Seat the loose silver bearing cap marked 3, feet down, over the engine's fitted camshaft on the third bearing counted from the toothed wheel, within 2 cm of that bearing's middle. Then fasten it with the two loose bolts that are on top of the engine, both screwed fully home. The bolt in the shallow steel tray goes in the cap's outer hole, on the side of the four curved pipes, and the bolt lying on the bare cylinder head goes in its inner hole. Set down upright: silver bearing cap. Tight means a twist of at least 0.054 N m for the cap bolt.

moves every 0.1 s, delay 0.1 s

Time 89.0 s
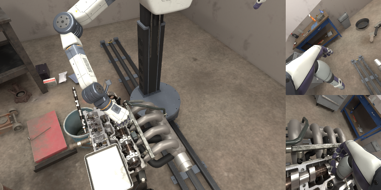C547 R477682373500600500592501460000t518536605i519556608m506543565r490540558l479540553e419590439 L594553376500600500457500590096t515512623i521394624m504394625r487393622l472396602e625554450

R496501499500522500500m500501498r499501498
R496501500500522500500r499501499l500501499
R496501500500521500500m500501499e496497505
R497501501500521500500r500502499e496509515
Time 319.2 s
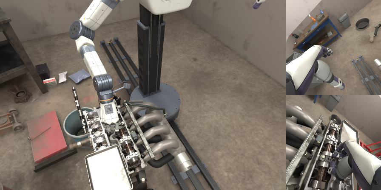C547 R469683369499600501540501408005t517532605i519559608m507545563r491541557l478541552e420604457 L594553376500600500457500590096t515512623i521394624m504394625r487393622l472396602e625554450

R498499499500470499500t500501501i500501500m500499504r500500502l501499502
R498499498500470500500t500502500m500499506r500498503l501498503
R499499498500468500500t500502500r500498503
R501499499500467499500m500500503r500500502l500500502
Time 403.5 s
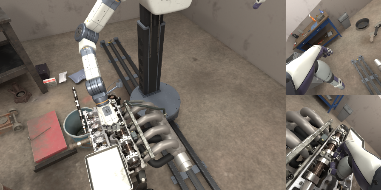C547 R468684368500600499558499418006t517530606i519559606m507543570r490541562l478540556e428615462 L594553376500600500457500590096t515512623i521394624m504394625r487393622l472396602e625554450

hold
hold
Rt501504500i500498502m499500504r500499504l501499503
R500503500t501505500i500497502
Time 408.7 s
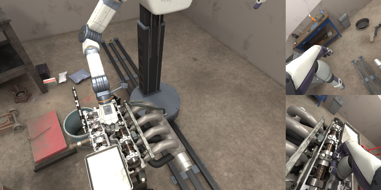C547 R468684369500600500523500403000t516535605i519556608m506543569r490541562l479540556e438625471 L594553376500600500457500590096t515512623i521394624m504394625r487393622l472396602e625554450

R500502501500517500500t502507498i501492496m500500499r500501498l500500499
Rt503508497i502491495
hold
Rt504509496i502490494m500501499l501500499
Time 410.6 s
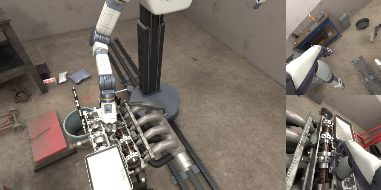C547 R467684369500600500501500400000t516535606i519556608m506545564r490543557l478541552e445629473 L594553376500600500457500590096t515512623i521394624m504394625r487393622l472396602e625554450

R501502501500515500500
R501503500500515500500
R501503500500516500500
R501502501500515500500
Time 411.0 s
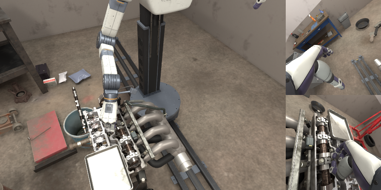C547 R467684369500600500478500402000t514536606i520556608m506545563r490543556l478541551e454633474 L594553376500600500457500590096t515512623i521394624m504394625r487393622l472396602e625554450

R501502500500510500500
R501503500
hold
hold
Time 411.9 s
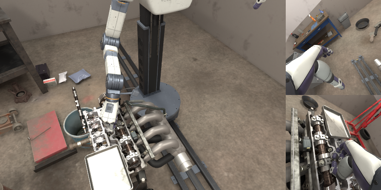C547 R468683369500600500474500403002t513534606i519558608m506545563r490543556l478541551e456634474 L594553376500600500457500590096t515512623i521394624m504394625r487393622l472396602e625554450

R500497499500467500500
R499498499500459500500t501499499i500502500m500500501r500499501l500500501
R499498498500457499500t501501500i499502500m500499505r500498503l501499504
R500499499500457499500t502501501m500500506r500496505l500499503e452458471
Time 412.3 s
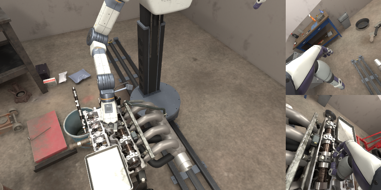C547 R468683369499600501527501404007t515531605i519561608m506544565r490542557l478541552e435622469 L594553376500600500457500590096t515512623i521394624m504394625r487393622l472396602e625554450

R500498498499460499500t502501501m500500506r500498506l501498505
R503498500499475499500m500500506l500500503
R506498502499490499500t501500500m500499505l500501503
R513499506t501500500m500500502r500500502l500500502
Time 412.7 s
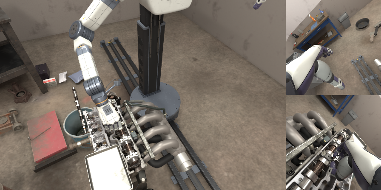C547 R469682369500600500561500421006t517532606i518562608m506544573r490540563l478540557e426612461 L594553376500600500457500590096t515512623i521394624m504394625r487393622l472396602e625554450

R517500508m500500501r500500502
R517502508m500500501r500500502
R513504506r500500502l501500501
R507506503l501500501
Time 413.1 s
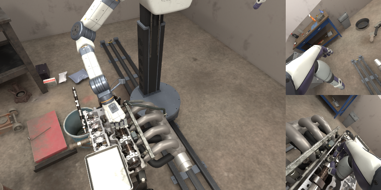C547 R476683372500600499561499421006t517532606i518562608m506543574r490540565l478540558e428615463 L594553376500600500457500590096t515512623i521394624m504394625r487393622l472396602e625554450

R503507501
R501506501501500500500l500499501
R500506500
Rt502498503
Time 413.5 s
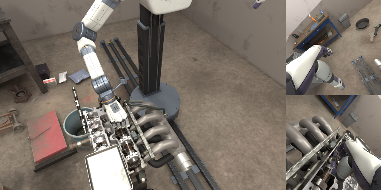C547 R476683372500600500561500421004t516533604i518562608m506543574r490540566l479539560e428615463 L594553376500600500457500590096t515512623i521394624m504394625r487393622l472396602e625554450

hold
Rt501502503i500495500
Rt501503502
Ri501495500
Ri501495500
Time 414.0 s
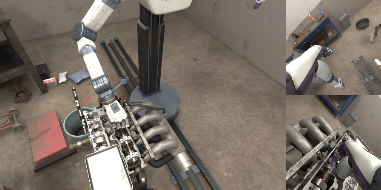C547 R476683372500600500561500421000t517535604i518558608m506543574r490540566l479539560e428615462 L594553376500600500457500590096t515512623i521394624m504394625r487393622l472396602e625554450

Rt501501502i501495500
Ri499500500
R500506501t501498501i500498498
Rt501500500i501496497m500500498r500500498l500501498
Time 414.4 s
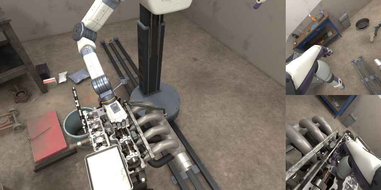C547 R476683372500600500561500421000t517537604i519556608m506543574r490540566l479539560e428615462 L594553376500600500457500590096t515512623i521394624m504394625r487393622l472396602e625554450

Rt501500501
Rt501501501m500500497r500500498l500500498
Ri500496499r500501498
Rl501500499
Rm500500499
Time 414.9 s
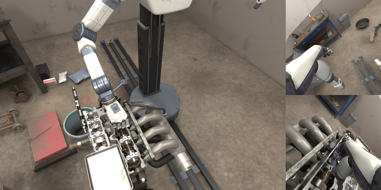C547 R477683372500600500561500421000t517538603i519554607m506543570r490541563l479540557e428615462 L594553376500600500457500590096t515512623i521394624m504394625r487393622l472396602e625554450

Rr500500499l500501499
hold
Rm500500499l500500499
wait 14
R498505502501508500500
R498505502501516500500
R498505503500520500500
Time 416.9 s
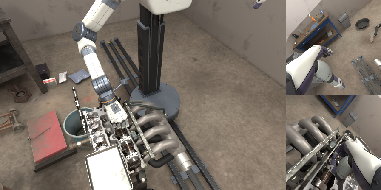C547 R477683372500600500555500417000t517538603i519554607m506543570r490541562l479540556e430618465 L594553376500600500457500590096t515512623i521394624m504394625r487393622l472396602e625554450

R498505503500520500500
R498505503501521501500
R498505503501521501500
R499505503500521501500
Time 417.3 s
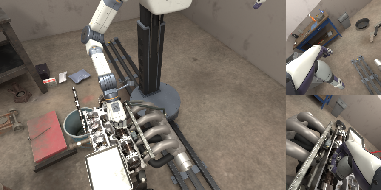C547 R476683372500600500529500404000t517539603i519554607m506543569r490541562l479540556e440626472 L594553376500600500457500590096t515512623i521394624m504394625r487393622l472396602e625554450

R499504503500521500500
R499504503501521500500
R499505503501519501500
R499505503501512501500
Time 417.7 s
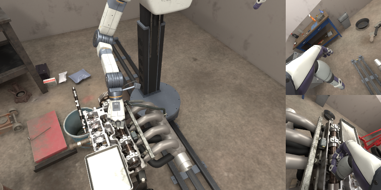C547 R476683372501600500500500400000t517539603i519554607m506543569r490541562l479540556e452633476 L594553376500600500457500590096t515512623i521394624m504394625r487393622l472396602e625554450

Rt501500501i501496498
Rt501501500r500500499
Rt501503500i501494497m500500499l500500499
hold
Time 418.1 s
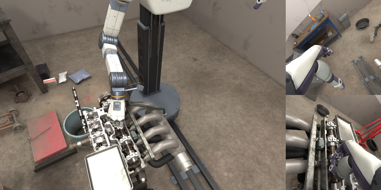C547 R476683372500600500493500400000t518540603i519554607m506543569r490541562l479540556e454633476 L594553376500600500457500590096t515512623i521394624m504394625r487393622l472396602e625554450

R499503503t500499501i500497498m500500501r500500501l500500501
R499501503t499493503i499505500m500500502r500500502
R499500503500500500500t500490505i499509501m500500505r499501503l500500503
R499498502500498500500t500491503i499510501r500500502l500500502
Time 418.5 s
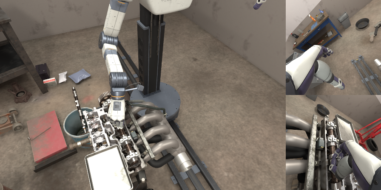C547 R476683372500600500493500400000t518539604i519556607m506543570r490541563l478540557e454633476 L594553376500600500457500590096t515512623i521394624m504394625r487393622l472396602e625554450

R499499501500492500500t500491503i499508501r500500502l500500502
R499500499500486500500
R499501499500483500500t500498500i500501500r500500502
R500500499500482500500t500501499i500499500
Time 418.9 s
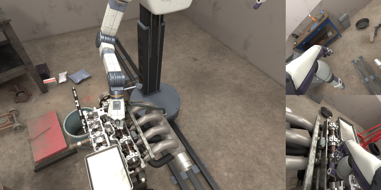C547 R476683373500600500507500400011t518529607i518565608m506543574r490541565l478540559e446630475 L594553376500600500457500590096t515512623i521394624m504394625r487393622l472396602e625554450

R500500500500481500500l501499501
R500499500500481499500
R500500500500482499500i500499500
R500501499500483500500
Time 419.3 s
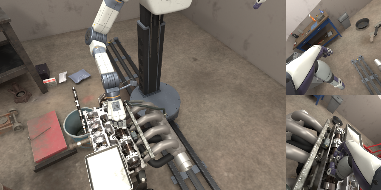C547 R476683373500600500533500406009t518530606i518564608m506543574r490541566l479539560e435623470 L594553376500600500457500590096t515512623i521394624m504394625r487393622l472396602e625554450

R500501499500489500500
R500501500
R501502501
R500503500
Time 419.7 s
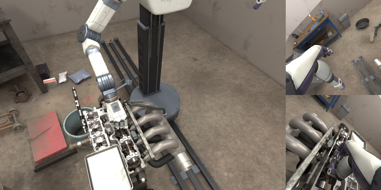C547 R476683373500600500545500411008t518530606i518564608m506543574r490541566l479539560e432620467 L594553376500600500457500590096t515512623i521394624m504394625r487393622l472396602e625554450

R500503500
R500503500
hold
hold
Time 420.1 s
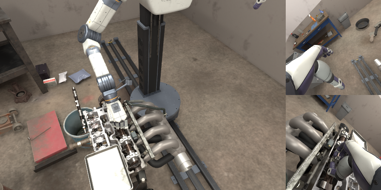C547 R476684373500600500545500411008t518530606i518564608m506543574r490541566l479539560e433620467 L594553376500600500457500590096t515512623i521394624m504394625r487393622l472396602e625554450

hold
R500500500500499500500
Rt500504500i501495500
R500500500500500500500
Rt500504500i501495500
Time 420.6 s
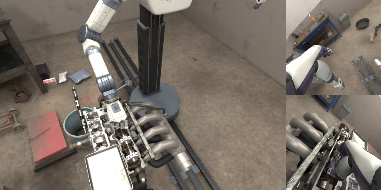C547 R476684373500600500546500411004t518533606i519560608m506543574r490541566l479539560e432620467 L594553376500600500457500590096t515512623i521394624m504394625r487393622l472396602e625554450

Ri500495500
Rt500497500i500495500
Rt500501498i500496497r500500499l500500499
Rt501508496i502491494m500500497r500500497l500500498
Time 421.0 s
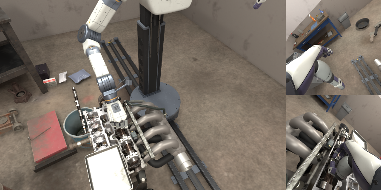C547 R477684372500600500545500411003t518532606i518558609m506543574r490541566l479539560e433620467 L594553376500600500457500590096t515512623i521394624m504394625r487393622l472396602e625554450

Rt501515493i503486490l501500497
Rt502515492i504485490m500500497r500500497
Rt501517491i503483489m500500497r500500497l501501497
Rt502517491i504482489m500500497r500500497
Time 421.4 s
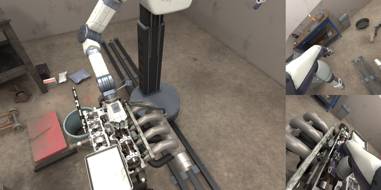C547 R476684372500600500546500411002t517534606i518558609m507543570r490541562l479539556e432620467 L594553376500600500457500590096t515512623i521394624m504394625r487393622l472396602e625554450

Rm500500497r500500497l500500498
Ri504482488m500500497r500500497l500500498
R499501500m500500497l500500498
Rm500500497r499501497l500501498
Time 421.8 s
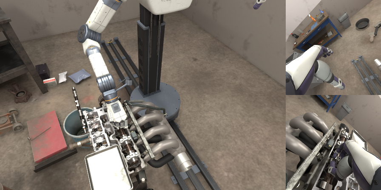C547 R476684372500600500546500411002t518534606i518558609m507544566r491540559l479540553e432620467 L594553376500600500457500590096t515512623i521394624m504394625r487393622l472396602e625554450

Rm500500497l500501498
Rm500501498
Rr500501499l500501499
Rm500501499
Rr500501499l500501499
Rr500501499
Rr500501499
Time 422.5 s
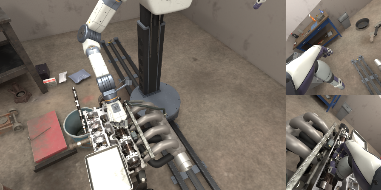C547 R476684372500600500546500411003t518534606i518558609m507545563r490543556l478542551e432620467 L594553376500600500457500590096t515512623i521394624m504394625r487393622l472396602e625554450

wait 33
Rt502517490
hold
hold
hold
hold
hold
hold
hold
hold
hold
hold
R499501500500509500500
R499501501500517500500
R499501501500522500500
R499501501500522500500i503485490
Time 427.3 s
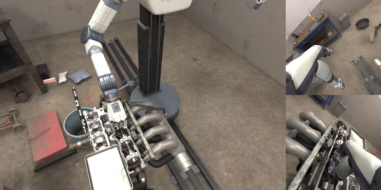C547 R476684373500600500532500405002t517534606i519557608m507545563r490543556l478542551e439625472 L594553376500600500457500590096t515512623i521394624m504394625r487393622l472396602e625554450

R499501501500522500500
R500501501500522500500
R500501501500522500500
R500501501500520500500
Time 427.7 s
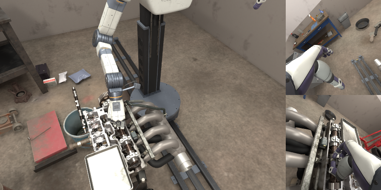C547 R476684373500600500501500400001t515534606i519557608m507545563r490543556l478542551e452633476 L594553376500600500457500590096t515512623i521394624m504394625r487393622l472396602e625554450

R500501501500513500500
hold
hold
Rt505513493i502488493
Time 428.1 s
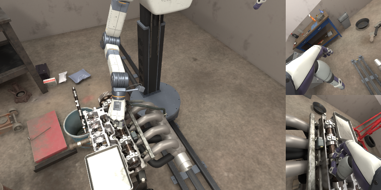C547 R476684373500600500486500401001t514535606i519557608m507545563r490543556l478542551e457635477 L594553376500600500457500590096t515512623i521394624m504394625r487393622l472396602e625554450

R500499501t502505498i501496498
R500497501t500499500i500501500
R500494500500496500500t500496501i500503500
R500494499500477500500t499493501i499505499
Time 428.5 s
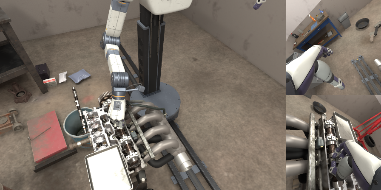C547 R476683373500600500488500401003t515534606i519558609m507545563r490543556l478542551e456634477 L594553376500600500457500590096t515512623i521394624m504394625r487393622l472396602e625554450

R500496498500457500500t501496500i499507499m500499505r500498504l500498504
R500499499500450499500t502498499m500499506r500499504l500499503e431456468
R500499499500451499500i499502500m500500506r500498507l501498506
R499498498500464499500t502500500m500500506l501499503
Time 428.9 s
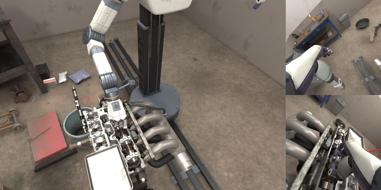C547 R476683373499600500551501414010t516529606i518565608m507544568r490541560l478540554e431619466 L593553376500600500457500590096t515512623i521394624m504394625r487393622l472396602e625554450

R496497497500483499500m500500506r500500504l500500502
R494498496r500500502l500500502
R489499494r500500502
R485500492r500500502l501499502
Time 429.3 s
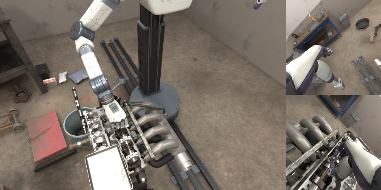C547 R474682371500600500563500422010t517529607i518565608m507544574r490540565l478539558e426613461 L594553376500600500457500590096t515512623i521394624m504394625r487393622l472396602e625554450

R484500492
R487500494r500500501l500500501
R492500496
R495501498
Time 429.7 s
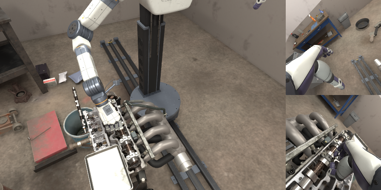C547 R468682369500600500563500422010t517529607i518565608m507544574r490540566l479539559e425611460 L594553376500600500457500590096t515512623i521394624m504394625r487393622l472396602e625554450

R498502499
R500503500
R501503500
R500503500
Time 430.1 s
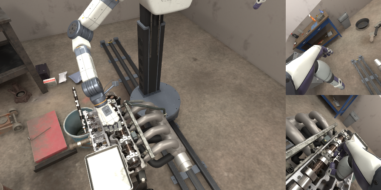C547 R468683369500600500563500422010t517529607i518565608m507544574r490540566l478539559e425611459 L594553376500600500457500590096t515512623i521394624m504394625r487393622l472396602e625554450

R500503500
R500503500
hold
hold
R499502501496500497500i500500501
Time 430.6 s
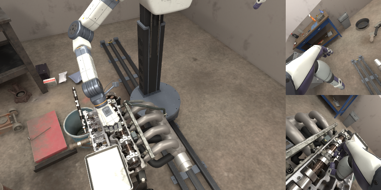C547 R468684368500600500563500422009t517529607i518564607m507544574r490540566l478539559e425612459 L594553376500600500457500590096t515512623i521394624m504394625r487393622l472396602e625554450

R499503501493500494500
hold
hold
hold
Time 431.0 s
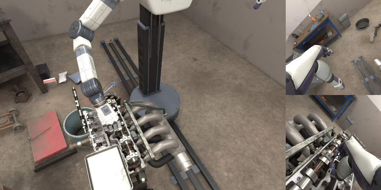C547 R468684368505600493563492422009t517530607i518563607m507544574r490540566l478539559e425612462 L594553376500600500457500590096t515512623i521394624m504394625r487393622l472396602e625554450

R500502500500500500500i499501502
hold
Rt500505500i500496502
Ri500496501
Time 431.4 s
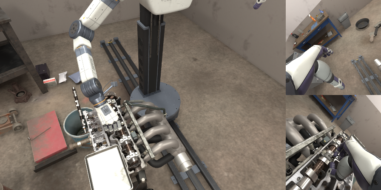C547 R468684368506600493563491422007t517530607i518562608m507544574r490540566l478539559e425612463 L594553376500600500457500590096t515512623i521394624m504394625r487393622l472396602e625554450

Ri500495500
Rt500503499i500495500
Rt500497500i500496501
Rt501498500i500501501
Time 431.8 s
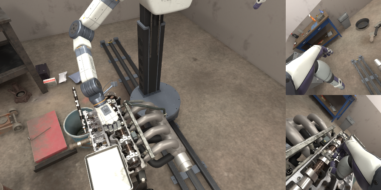C547 R468684368506600493563491422002t517533607i519556608m507544574r490540566l478539559e425612463 L594553376500600500457500590096t515512623i521394624m504394625r487393622l472396602e625554450

Rt501505497i501496498m500500499r500500499l501500499
Rt501513494i502491494m500500497r500500497l501500497
Rt502516491i503486491
Rm500500497r500500497l501500497
Rt502517490i503485491m500500497r500500497l501500498
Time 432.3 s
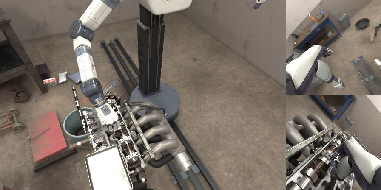C547 R468684368506600493563491422001t518534606i519556607m507544571r490540563l479539556e425612463 L594553376500600500457500590096t515512623i521394624m504394625r487393622l472396602e625554450

Rm500500497l500500498
Rm500500497r500500497l500500498
Rm500500497l500500498
Rm500500497r500500497l500501498
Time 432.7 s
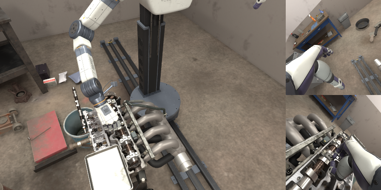C547 R468684368506600493563491423001t518534606i519556607m507544567r491540560l479539554e425612463 L594553376500600500457500590096t515512623i521394624m504394625r487393622l472396602e625554450

hold
Rm500500497r499501498l500501499
hold
hold
R500502501500507500500m500501499r500501499l500501499e504506507
